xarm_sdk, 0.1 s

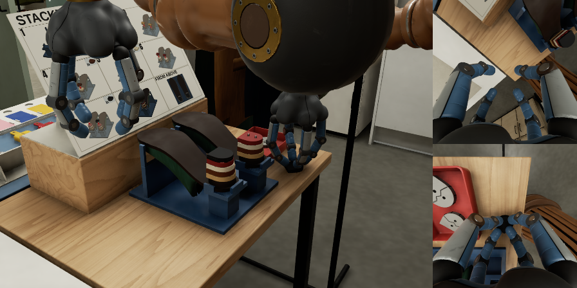R 359 -414 27, 0 0 -100, -64 77 0, 15, tips 0 -19 178, 23 0 179, 0 15 179, -25 0 178. L 530 40 268, 0 0 -100, -10 -99 0, 65, tips 0 42 179, 42 0 179, 0 -42 179, -42 0 179. Camera 59 504 529, 45 -78 -44, -87 -49 -1
right.set_servo_cartesian([359.2, -414.4, 26.8, 179.9, 0.0, -140.1])
right.set_gripper_position(65)
right.move_thumb(0.0, -19.2, 178.5)
right.move_index(22.8, 0.0, 179.3)
right.move_middle(0.1, 15.3, 178.7)
right.move_ring(-24.8, -0.3, 178.5)
left.set_servo_cartesian([529.6, 39.8, 268.4, 179.9, 0.1, -5.8])
left.set_gripper_position(281)
left.move_thumb(0.0, 42.4, 178.9)
left.move_index(41.9, -0.4, 179.0)
left.move_middle(-0.1, -41.8, 179.2)
left.move_ring(-42.1, -0.1, 178.8)

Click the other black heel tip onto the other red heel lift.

right.set_servo_cartesian([359.3, -414.4, 25.4, 180.0, -0.1, -140.2])
right.set_gripper_position(49)
right.move_thumb(0.0, -19.2, 178.3)
right.move_index(22.5, -0.3, 178.5)
right.move_middle(0.1, 10.8, 178.7)
right.move_ring(-24.2, -0.2, 178.8)
left.set_servo_cartesian([529.5, 39.7, 268.4, 180.0, 0.1, -5.8])
left.set_gripper_position(282)
left.move_thumb(0.0, 41.8, 178.9)
left.move_index(42.1, -0.4, 178.9)
left.move_middle(-0.1, -41.9, 179.2)
left.move_ring(-41.8, -0.1, 178.8)
